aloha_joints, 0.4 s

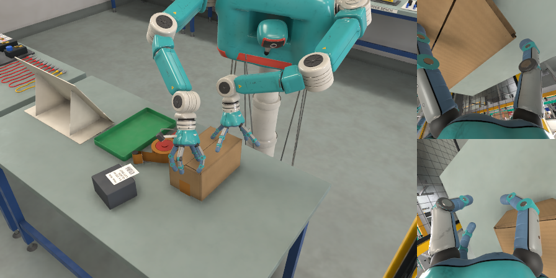R joints 78 25 -99 63 70 -34 -115, 622 -73 177, 48 24 -85, -87 -1 -49, 126, tips 0 -39 123, 40 0 123, 0 100 105, -40 0 123. L joints 74 8 -91 79 61 -87 78, 414 10 156, 24 26 -94, -95 25 -18, 126, tips 0 74 122, 100 0 105, 0 -98 107, -98 0 107. Torso joints 644. Base. Camera 1386 349 969, -72 -33 -61, -42 91 1
[1.299, 0.134, -1.588, 1.385, 1.058, -1.514, 1.370, 1.00, 0.000, 0.074, 0.122, 0.100, 0.000, 0.105, 0.000, -0.098, 0.107, -0.098, 0.000, 0.107, 1.360, 0.431, -1.725, 1.093, 1.222, -0.594, -1.999, 1.00, 0.000, -0.039, 0.123, 0.040, 0.000, 0.123, 0.000, 0.100, 0.105, -0.040, 0.000, 0.123, 0.644, 0.000, 0.000, 0.000]

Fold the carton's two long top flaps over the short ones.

[1.328, 0.153, -1.594, 1.435, 1.062, -1.514, 1.399, 1.00, 0.000, 0.067, 0.123, 0.064, 0.000, 0.124, 0.000, -0.065, 0.124, -0.064, 0.000, 0.124, 1.408, 0.402, -1.751, 1.079, 1.253, -0.642, -2.010, 0.80, 0.000, -0.037, 0.124, 0.037, 0.000, 0.123, 0.000, 0.064, 0.124, -0.037, 0.000, 0.123, 0.644, 0.000, 0.000, 0.001]
